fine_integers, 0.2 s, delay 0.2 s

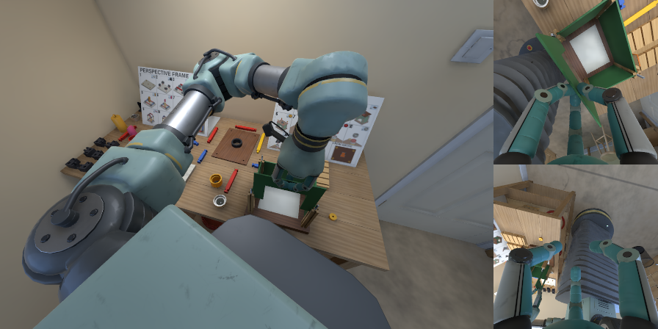R 336 -428 322, 0 29 -96, -100 0 0, 49, tips 0 -33 147, 28 16 147, -28 16 146. L 332 87 257, 4 6 -100, 95 31 5, 1, tips 0 11 147, 6 -4 146, -6 -4 146. Base. Head 35 50. Camera 87 42 600, 52 37 -77, 57 -82 0
33554,-42821,32192,-20607,20646,3057,4925,0,-3258,14678,2832,1640,14658,-2825,1620,14631,33232,8739,25656,-18332,-25433,-1102,72,0,1086,14659,592,-429,14550,-555,-413,14592,0,0,0,6112,8742

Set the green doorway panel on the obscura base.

33568,-42820,32182,-20607,20649,3062,4941,0,-3200,14678,2785,1612,14655,-2838,1617,14626,33494,8731,18445,-18339,-25431,-1101,0,0,-73,14080,-614,388,13735,562,335,13831,-1,-1,1,6106,8741
